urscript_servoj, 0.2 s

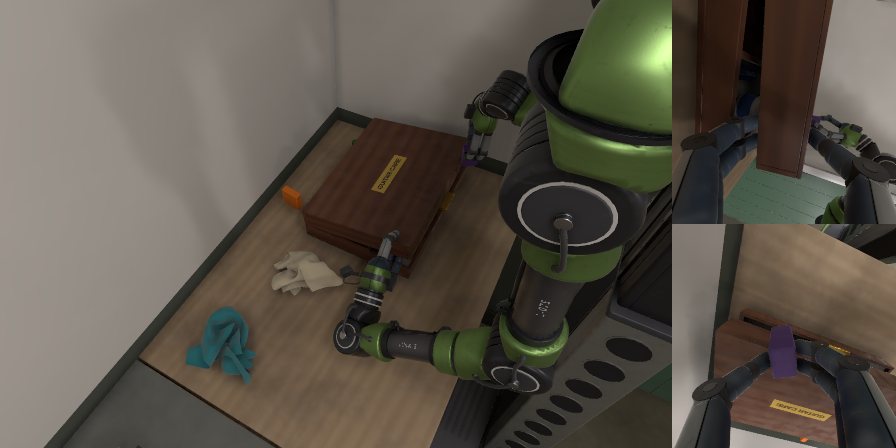R joints 2 -39 145 -35 -81 -119, 267 -290 180, 10 0 -100, -44 90 -4, 21, tips 0 -20 145, 12 18 147, -12 18 147. L joints 5 -14 74 -64 100 -111, 327 6 100, 6 -97 -21, 14 -20 97, 46, tips 0 32 145, 12 -31 146, -12 -30 147. Torso joints 736. Base. Camera 114 593 983, 33 -52 -79, -87 -49 -3
servoj([0.0402, -0.6762, 2.5270, -0.6030, -1.4086, -2.0751]) # right
rq_move(213) # right
set_thumb([0.000, -0.020, 0.145]) # right
set_index([0.012, 0.018, 0.147]) # right
set_middle([-0.012, 0.018, 0.147]) # right
servoj([0.0792, -0.2417, 1.2836, -1.1182, 1.7441, -1.9379]) # left
rq_move(162) # left
set_thumb([0.000, 0.032, 0.145]) # left
set_index([0.012, -0.031, 0.146]) # left
set_middle([-0.012, -0.030, 0.147]) # left
set_torso([0.736])
set_base([0.000, 0.000, 0.0000])

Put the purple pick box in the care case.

servoj([0.0492, -0.7389, 2.4751, -0.6428, -1.3584, -1.9184]) # right
rq_move(243) # right
set_thumb([0.000, -0.006, 0.139]) # right
set_index([0.012, 0.006, 0.142]) # right
set_middle([-0.012, 0.006, 0.143]) # right
servoj([0.0864, -0.2425, 1.2903, -1.1276, 1.7465, -1.9289]) # left
rq_move(192) # left
set_thumb([0.000, 0.022, 0.143]) # left
set_index([0.012, -0.020, 0.144]) # left
set_middle([-0.012, -0.020, 0.144]) # left
set_base([0.000, 0.000, 0.0001])
